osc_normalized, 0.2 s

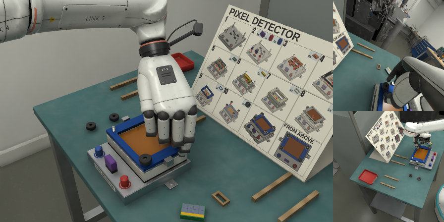R 539 -146 91, 0 0 -100, -53 -85 0, 20, tips 12 38 175, 21 97 178, 8 62 105, -14 57 94, -30 56 84. Base. Camera 68 -517 611, 61 52 -59, 64 -77 -2

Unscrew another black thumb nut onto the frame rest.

[0.000, 0.002, -0.001, 0.005, 0.002, -0.049, 0.81, 0.004, 0.022, -0.001, 0.000, -0.018, 0.000, 0.000, 0.000, 0.000, 0.000, 0.000, 0.000, 0.000, 0.000, 0.000, -0.002, 0.000, 0.000]
